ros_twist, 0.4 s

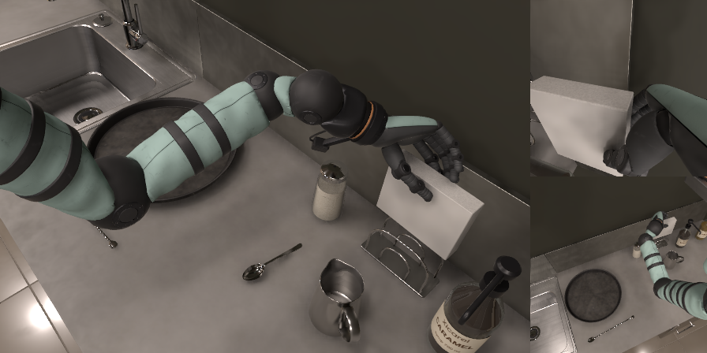R 573 -277 228, 0 -83 -56, 100 -1 0, 26, tips 15 24 124, 22 65 126, 5 65 125, -12 61 122, -31 60 109. Camera 73 -433 733, 46 50 -74, 75 -67 2

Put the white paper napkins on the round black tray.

twist: {linear: {x: -0.017, y: 0.080, z: 0.077}, angular: {x: -0.02, y: -0.01, z: 0.23}}
gripper: {position: 0.011}
thumb: {thumb_x: 0.000, thumb_y: 0.000, thumb_z: 0.000}
index: {index_x: 0.000, index_y: 0.000, index_z: 0.000}
middle: {middle_x: 0.000, middle_y: 0.000, middle_z: 0.000}
ring: {ring_x: 0.000, ring_y: 0.000, ring_z: 0.000}
little: {little_x: 0.000, little_y: 0.000, little_z: 0.000}
